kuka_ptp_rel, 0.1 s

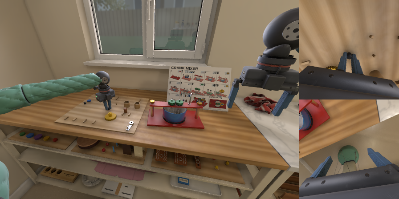R joints 114 49 -85 125 -64 99 -101, 556 -147 261, 0 0 -100, 0 -100 0, 110. L joints 93 78 -92 108 91 -90 -81, 677 555 25, 0 -1 -100, 94 -34 0, 15. Torso joints 503. Base. Camera 145 36 460, 82 33 -48, 37 -93 0

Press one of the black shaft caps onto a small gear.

L: PTP_REL {A1 0.29, A2 0.04, A3 0.36, A4 -0.04, A5 0.25, A6 -0.60, A7 -0.07}
L: GRIP(8.6)
